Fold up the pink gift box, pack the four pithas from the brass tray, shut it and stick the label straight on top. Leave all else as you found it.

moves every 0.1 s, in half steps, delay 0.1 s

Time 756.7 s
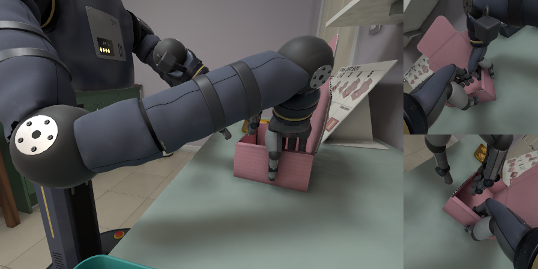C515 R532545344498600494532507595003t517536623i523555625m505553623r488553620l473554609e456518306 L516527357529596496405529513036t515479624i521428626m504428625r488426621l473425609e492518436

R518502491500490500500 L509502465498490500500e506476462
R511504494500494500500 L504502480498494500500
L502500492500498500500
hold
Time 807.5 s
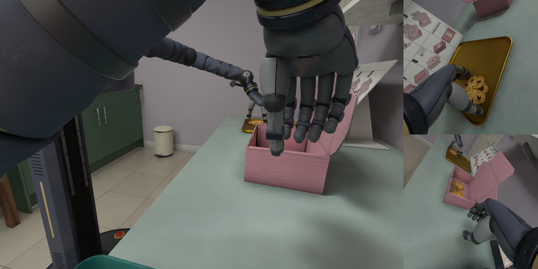C515 R520516311505600507562491578036t515521624i522572626m504572625r488573622l472575609e441514287 L560547484501600499443501582090t515505624i521402626m504398625r487399622l472400604e476473524

Lt500496500i500503499m500506500r500505500l500503502
Lt500496500i500504500r500505500l500505502
Lt500495500i500506500m500506500r500505500l500505502
Lt500495500i500506500m500506500r500505500l500502501
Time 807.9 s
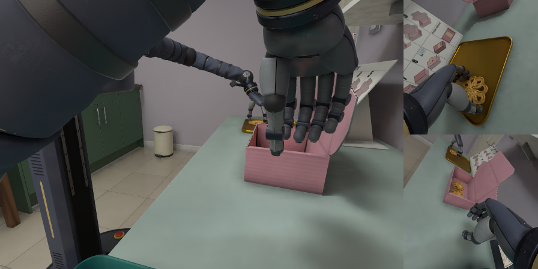C515 R520516311505600507562491578036t515521624i522572626m504572625r488573622l472575609e441514287 L560547484501600499443501582082t515501624i521406625m504403625r487405622l472405607e476473524

Lt500495500i500505500m500506500r500505500l500507502
Lt500494500i500506500m500506500r500505500l500508501
Lt500494500i500506500m500505500r500505500l500506501
Lt500499500i500501500m500505500r500505500l500505500
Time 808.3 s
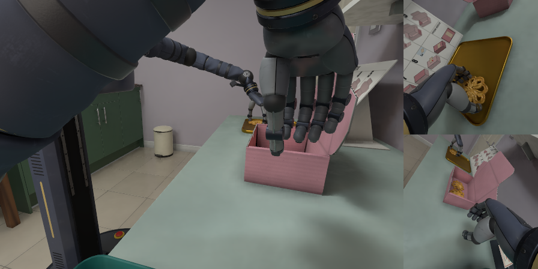C515 R520516311505600507562491578036t515521624i522572626m504572625r488573622l472575609e441514287 L560547484501600500443501582072t515497624i521412625m504409625r487411622l472413609e476473524

Lm500505500r500499500l500505500
Lm500505500r500499500
Lm500505500l500504500
Lt500494500i500503500m500500501l500497500
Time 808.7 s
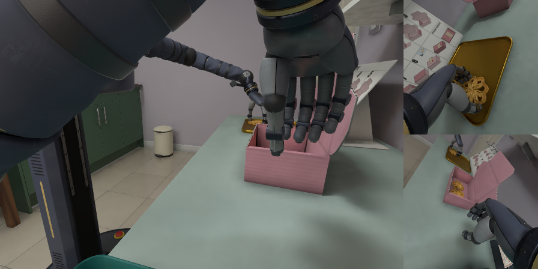C515 R520516311505600507562491578036t515521624i522572626m504572625r488573622l472575609e441514287 L560547484501600500443501582070t515498624i521413625m504414625r487412622l473419609e476473524

Lt500491500i500504500r500501500
Ll500497500
L500500500i500504500m500502500
L500498498i500505500l500501500
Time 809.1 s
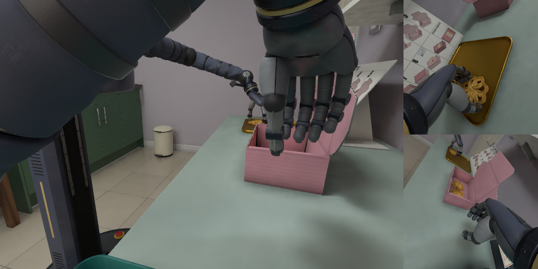C515 R520516311506600507562491578036t515521624i522572626m504572625r488573622l472575609e441514287 L560547484501600499443501582068t515496624i521414625m504414625r487413622l473417609e476473524

L500494498
L500490500
L502486500
L502486500
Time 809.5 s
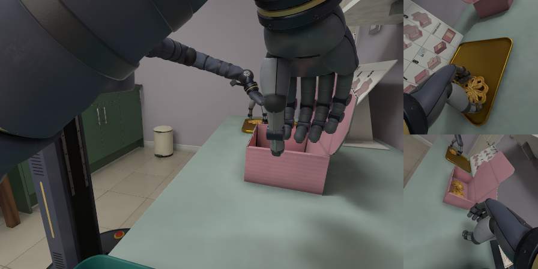C515 R520516311505600507562491578036t515521624i522572626m504572625r488573622l472575609e441514287 L560546483500600500443501582068t515496624i521414625m504413625r487413622l473418609e476473524

L500492500
hold
hold
L497486493500498500500
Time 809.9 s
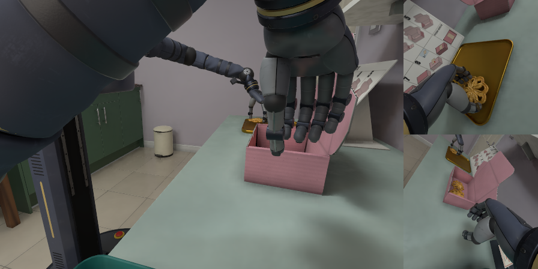C515 R520516311505600507562491578036t515521624i522572626m504572625r488573622l472575609e441514287 L560544483500600500443501582068t515496624i521414625m504413625r487413622l473418609e475473524

L495472485500494500500
L496466481500494500500
L495466476500494500500
L496464462500490500500
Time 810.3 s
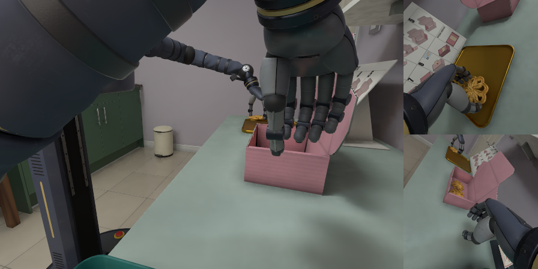C515 R520516311505600507562491578036t515521624i522572626m504572625r488573622l472575609e441514287 L559539481500600500440501580068t515496624i521414625m504413625r487413622l473418609e474471525

L495466446500486500500e502484500
L496472432500486500500
L497478426498486500500
L497484424498486500500
